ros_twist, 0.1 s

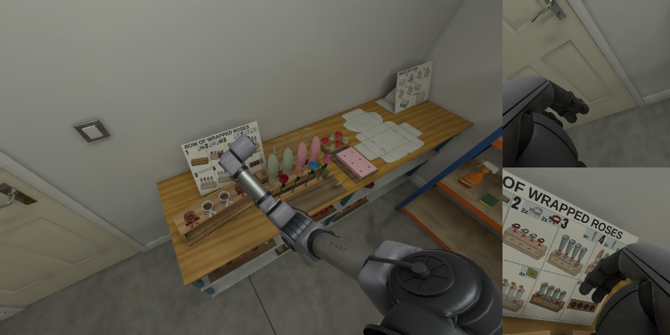R 611 -435 285, 1 1 -100, 69 -72 0, 63, tips 15 7 125, 24 85 126, 5 85 125, -11 40 66, -27 38 59. L 476 359 253, 0 0 -100, -100 0 0, 96, tips 15 12 123, 26 -105 124, 5 -106 125, -16 -106 122, -40 -102 103. Base. Head -48 52. Camera 210 -56 944, 41 -46 -79, -74 -67 0

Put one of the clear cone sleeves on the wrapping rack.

right_twist: {linear: {x: 0.011, y: -0.082, z: 0.084}, angular: {x: 0.05, y: 0.06, z: 0.62}}
right_gripper: {position: 0.063}
right_thumb: {thumb_x: 0.000, thumb_y: 0.000, thumb_z: 0.000}
right_index: {index_x: 0.000, index_y: 0.000, index_z: 0.000}
right_middle: {middle_x: 0.000, middle_y: 0.000, middle_z: 0.000}
right_ring: {ring_x: 0.000, ring_y: 0.000, ring_z: 0.000}
right_little: {little_x: 0.000, little_y: 0.000, little_z: 0.000}
left_twist: {linear: {x: 0.000, y: 0.000, z: 0.000}, angular: {x: 0.00, y: 0.00, z: 0.00}}
left_gripper: {position: 0.096}
left_thumb: {thumb_x: 0.000, thumb_y: 0.000, thumb_z: 0.000}
left_index: {index_x: 0.000, index_y: 0.000, index_z: 0.000}
left_middle: {middle_x: 0.000, middle_y: 0.000, middle_z: 0.000}
left_ring: {ring_x: 0.000, ring_y: 0.000, ring_z: 0.000}
left_little: {little_x: 0.000, little_y: 0.000, little_z: 0.000}
cmd_vel: {linear: {x: 0.000, y: 0.000}, angular: {z: 0.00}}
head: {pan: 0.00, tilt: 0.00}
